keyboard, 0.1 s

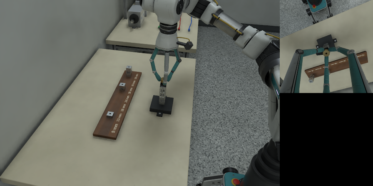R 97 529 765, 0 100 0, -89 0 -45, 21, tips 0 -16 199, 14 7 199, -16 10 199. Base. Camera 667, 0 61 79, 100 0 0

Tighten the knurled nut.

> e12 x18 thumb 0 3 -1 index -5 -3 -2 middle 5 -3 -2
